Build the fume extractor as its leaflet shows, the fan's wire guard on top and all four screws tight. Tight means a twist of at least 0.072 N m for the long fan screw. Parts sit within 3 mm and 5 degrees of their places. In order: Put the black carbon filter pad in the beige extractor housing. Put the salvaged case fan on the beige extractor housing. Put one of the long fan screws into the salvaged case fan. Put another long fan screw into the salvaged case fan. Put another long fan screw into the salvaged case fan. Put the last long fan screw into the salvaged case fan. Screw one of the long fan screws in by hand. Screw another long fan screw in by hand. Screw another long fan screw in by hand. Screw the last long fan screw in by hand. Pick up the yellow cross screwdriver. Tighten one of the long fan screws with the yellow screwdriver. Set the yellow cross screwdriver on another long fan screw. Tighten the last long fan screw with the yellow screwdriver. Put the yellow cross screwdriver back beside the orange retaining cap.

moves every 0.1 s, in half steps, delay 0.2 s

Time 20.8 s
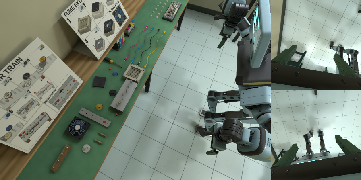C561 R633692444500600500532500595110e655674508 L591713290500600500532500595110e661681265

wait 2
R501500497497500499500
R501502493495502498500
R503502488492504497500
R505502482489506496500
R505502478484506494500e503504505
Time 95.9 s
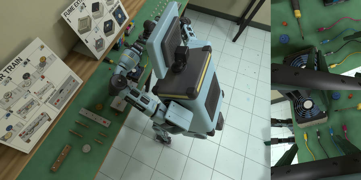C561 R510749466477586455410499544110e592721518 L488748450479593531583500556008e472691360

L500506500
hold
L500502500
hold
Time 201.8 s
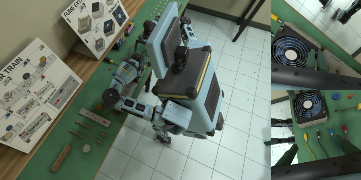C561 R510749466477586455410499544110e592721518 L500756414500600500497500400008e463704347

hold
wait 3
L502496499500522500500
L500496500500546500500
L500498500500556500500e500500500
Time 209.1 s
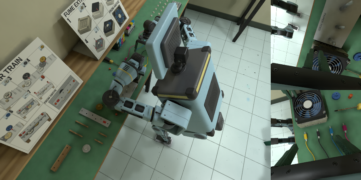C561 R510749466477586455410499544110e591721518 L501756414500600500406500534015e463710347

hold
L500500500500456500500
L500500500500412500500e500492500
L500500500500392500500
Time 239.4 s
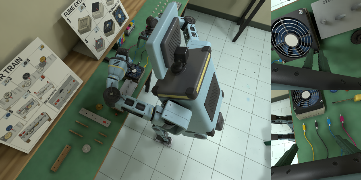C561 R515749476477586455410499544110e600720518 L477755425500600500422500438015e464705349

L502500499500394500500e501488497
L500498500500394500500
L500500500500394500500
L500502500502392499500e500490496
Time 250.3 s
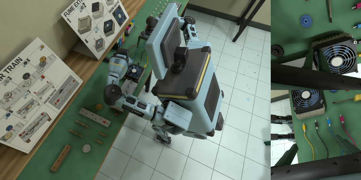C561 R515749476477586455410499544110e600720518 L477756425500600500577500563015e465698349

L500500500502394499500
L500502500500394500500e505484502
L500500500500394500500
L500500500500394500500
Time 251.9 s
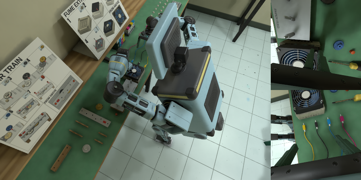C561 R515749476477586455410499544110e600720518 L477756425500600500417500556012e467690349

hold
L500500500500504500500
L500500500500522500500
L500500500500546500500e499502498
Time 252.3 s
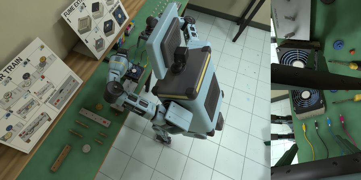C561 R515749476477586455410499544110e600720518 L477756425500600500417500556008e467690349

L500500500500574500500
L500500500500594500500
L500500500500604500500e495516498
L500500500500606500500
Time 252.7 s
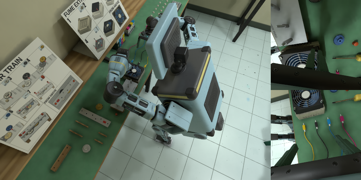C561 R515749476477586455410499544110e600720518 L477756425500600500440499580008e467691349

L500500500500606500500
L500500500500606500500e497510499
L500500500500606500500
L500500500500606500500
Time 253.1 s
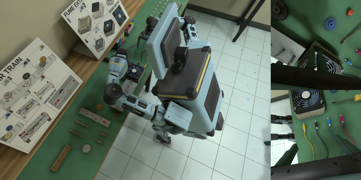C561 R515749476477586455410499544110e600720518 L477756425500600500513499599008e466696349

L500500500500606500500
L500500500501606502500e499506503
L500500500501606502500
L501500502500608500500
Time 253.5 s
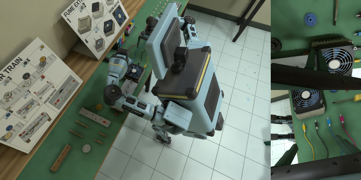C561 R515749476477586455410499544110e600720518 L477756425500600500579500561008e465699349

L500500500498608501500e499512503
L501500502500606500500
L501500502500606500500e499510503
L502500499500606500500
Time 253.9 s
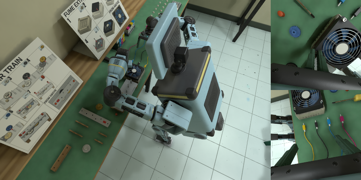C561 R514749476477586455410499544110e600720518 L477756425500600500599500487008e465701349

L502500499501606502500e499506503
L500500500500606500500
L500500500500608500500e499504498
L500500500500608500500
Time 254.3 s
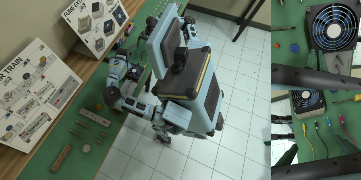C561 R515749476477586455410499544110e600720518 L477756425500600500568500427008e464703349

L501500502500606500500
L501500502500606500500e499508498
L500500500501606502500
L500500500501606502500
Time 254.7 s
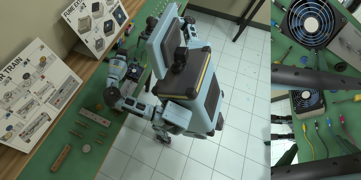C561 R515749476477586455410499544110e600720518 L477756425500600500486500401008e464704349

L500500500500606500500e499504498
L500500500500604500500
L500500500500586500500
L500500500500562500500
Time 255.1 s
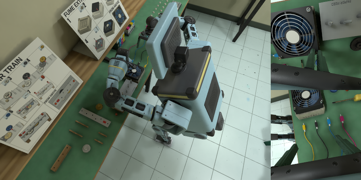C561 R515749476477586455410499544110e600719518 L477756425500600501427500432008e464706349

L500500500500532500500
L500500500500510500500
hold
hold
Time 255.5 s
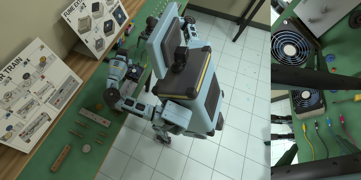C561 R515749476477586455410499544110e600719518 L477756425500600501401500483008e464707349

L500500500500500500507
hold
hold
hold
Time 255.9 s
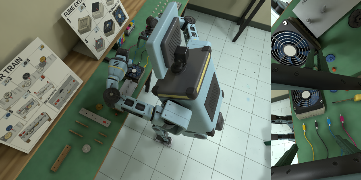C561 R515749476477586455410499544110e600719518 L477756425500600501401500483011e464707349

L500500500500488500500
L500500500500466500500
L500500500500440500500e500494500
L500500500500416500500
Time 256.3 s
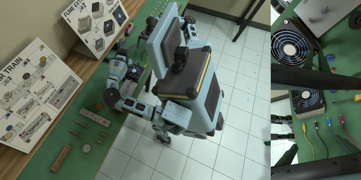C561 R515749476477586455410499544110e600719518 L477756425500600501403500477015e464707349

L500500500500400500500e501492502
L501500502500394500500
L500500500500392500500e501488497
L500500500500394500500
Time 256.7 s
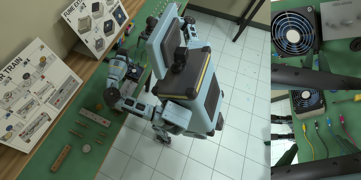C561 R515749476477586455410499544110e600720518 L477756425500600500428500430015e464706349

L500500500500394500500
L500500500502394499500e500490496
L500500500502394499500
L502500499499394498500
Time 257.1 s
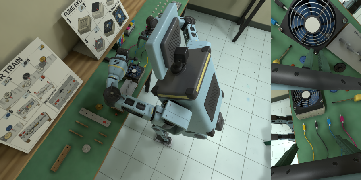C561 R515749476477586455410499544110e600720518 L477756425499600500499500400015e464704349

L500502500499392498500e502494504
L500500500500394500500
L500500500500394500500e501488497
L500500500500394500500
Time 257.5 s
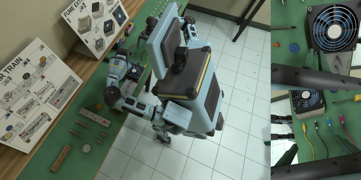C561 R515749476477586455410499544110e600720518 L477756425500600500570500429015e464702349

L500500500500394500500
L500500500500394500500e503488501
L500500500502394499500
L500500500502394499500e503486501
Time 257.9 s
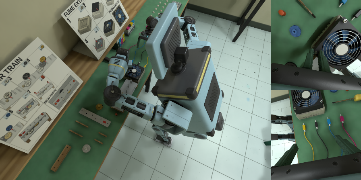C561 R515749476477586455410499544110e600720518 L477756425500600500600500509015e465701349

L500500500500392500500
L500500500500392500500e504488503
L500500500502394499500
L500500500502394499500e503484496
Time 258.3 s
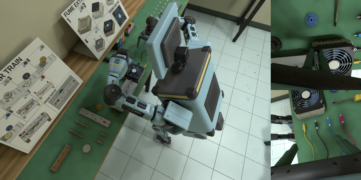C561 R515749476477586455410499544110e600720518 L477756425499600500563500577015e465698349

L500500500499394498500
L500500500499394498500
L500500500500394500500e504486498
L500500500500394500500
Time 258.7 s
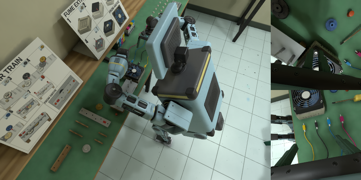C561 R515749476477586455410499544110e600720518 L477756425500600500490500600015e466695349

L500500500500406500500e507478501
L498500501500426500500
L500500500500452500500
L500500500
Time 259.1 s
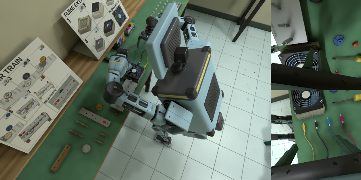C561 R515749476477586455410499544110e600720518 L477756425500600500427500568015e467691349

L500500500500496500500
hold
hold
L500500500500500500497
hold
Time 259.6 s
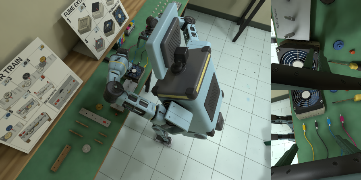C561 R515749476477586455410499544110e600720518 L477756425500600500418500557015e467690349

L500500500500500500497
hold
L500500500500500500497
hold
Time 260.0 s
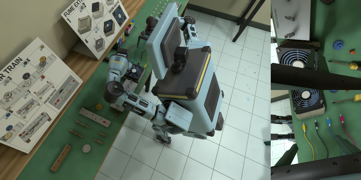C561 R515749476477586455410499544110e600720518 L477756425500600500417500556009e467690349

L500500500500512500500
L500500500500532500500
L500500500500560500500
L500500500500586500500e496510497
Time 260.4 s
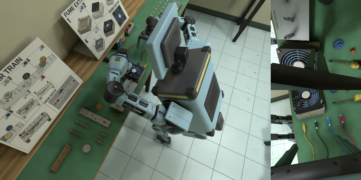C561 R515749476477586455410499544110e600720518 L477756425500600500419500559008e467691349

L500500500500600500500
L500500500500606500500
L500500500500606500500e496516500
L500500500500606500500
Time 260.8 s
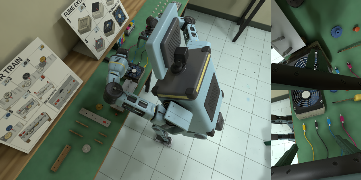C561 R515749476477586455410499544110e600720518 L477756425500600500464500593008e466693349

L500500500500606500500e496512497
L500500500500606500500
L500500500500606500500
L500500500500608500500e498508501
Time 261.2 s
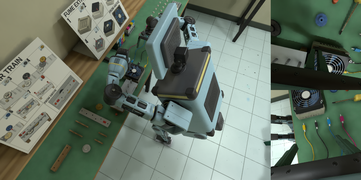C561 R515749476477586455410499544110e600720518 L477756425500600500541500591008e465697349

L501500502500608500500
L501500502500606500500
L500500500500606500500e496512497
L500500500501606502500
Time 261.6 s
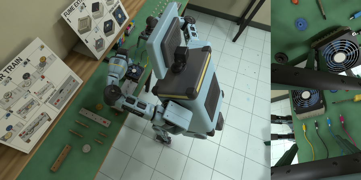C561 R515749476477586455410499544110e600719518 L477756425500600500594500535008e465699349

L500500500501606502500
L502500499500606500500e499508503
L502500499500606500500
L502500499500608500500e499502498
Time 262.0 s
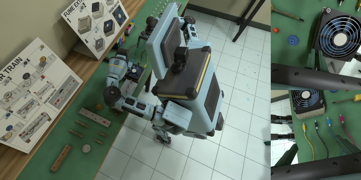C561 R515749476477586455410499544110e600720518 L477756425500600501587501450008e464702349

L500500500500608500500
L500500500498606501500
L500500500500606500500
L500500500500606500500e499504498
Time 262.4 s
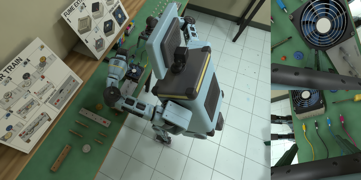C561 R515749476477586455410499544110e600720518 L477756425500600500525501403008e464703349

L500500500500606500500
L500500500501608502500
L500500500501608502500e499504498
L502500499500606500500
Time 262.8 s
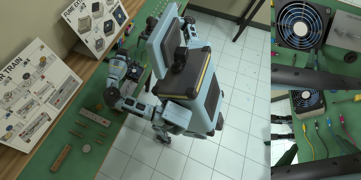C561 R515749476477586455410499544110e600720518 L477756425500600500450500414008e464705349

L500500500498594501500
L500500500500574500500
L500500500500548500500
L500500500500522500500
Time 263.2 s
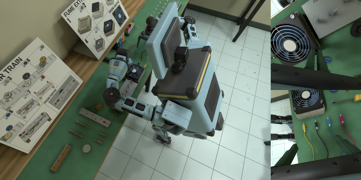C561 R515749476477586455410499544110e600720518 L477756425499600500405500469008e464706349

hold
hold
L500500500500500500511
hold
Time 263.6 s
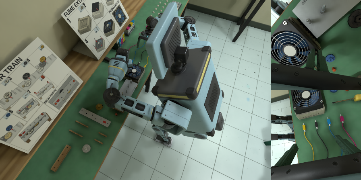C561 R515749476477586455410499544110e600720518 L477756425500600500401500484008e464707349

hold
hold
L500498500
L500490500
L500482500500498500500
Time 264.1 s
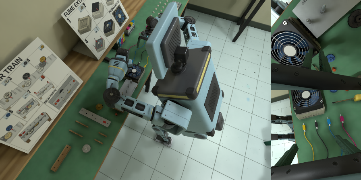C561 R515749476477586455410499544110e600720518 L477756425500600500401500484019e464707349

L500480500500488500500e502480499
L501484502500474500500
L503490501500456500500
L502496504500438500500
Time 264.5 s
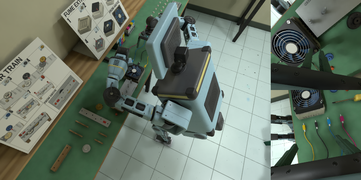C561 R515749476477586455410499544110e600720518 L477752425500600500403500477019e464705349

L502500504500420500500
L504500507500410500500e504492507
L504500509500404500500e504490509
L505500511502402499500e505488511
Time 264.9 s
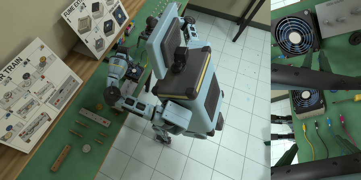C561 R515749476477586455410499544110e600720518 L477752426500600500425500433019e465704350

L506500513502402499500e506488513
L507498514500404500500
L509502518500402500500
L510500520500402500500e507494519
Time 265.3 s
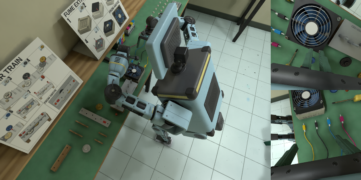C561 R515748476477586455410499544110e600720518 L478751428500600501479501402019e466701352

L510500520502402499500e510488515
L510500520502404499500e511486517
L510500520499404498500e512490521
L511498522500402500500e513490522
